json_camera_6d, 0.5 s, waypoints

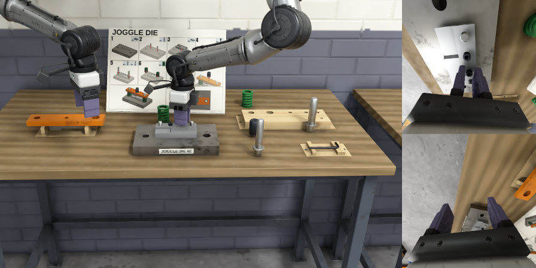R -301 -72 1179, -2 89 45, -49 -40 78, 70. L -57 -45 1359, -2 90 44, 25 -42 87, 18. Base. Camera 636, 2 -90 -44
{"right": {"position": [-0.301, -0.072, 1.179], "rotation": [-0.874, 0.200, -0.444, -0.486, -0.399, 0.778], "gripper": 0.070}, "left": {"position": [-0.057, -0.045, 1.359], "rotation": [-0.968, -0.124, 0.217, 0.249, -0.425, 0.870], "gripper": 0.018}, "base": [0.000, 0.000, 0.000]}

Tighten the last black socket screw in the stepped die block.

{"right": {"position": [-0.301, -0.073, 1.179], "rotation": [-0.874, 0.200, -0.444, -0.486, -0.399, 0.777], "gripper": 0.070}, "left": {"position": [-0.058, -0.053, 1.355], "rotation": [-0.706, 0.303, -0.640, -0.708, -0.325, 0.627], "gripper": 0.018}, "base": [0.000, 0.000, 0.000]}
